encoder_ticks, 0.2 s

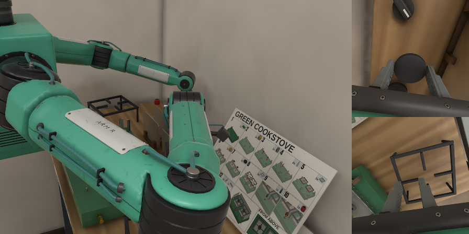R joints 74 74 -83 136 -99 88 -98, 391 -313 212, 0 0 -100, -35 -94 0, 30. L joints 72 28 -88 67 78 -77 -51, 707 207 67, 0 0 -100, -100 1 0, 57. Torso joints 735. Base. Camera 32 -901 717, 45 79 -42, 87 -48 3
2888,2888,1109,3593,922,3046,934,30,2863,2372,1047,2811,2931,1169,1471,57,735,0,0,2048

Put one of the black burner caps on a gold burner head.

2884,2888,1106,3592,917,3043,934,31,2892,2386,1063,2842,2944,1125,1481,47,738,0,0,2048
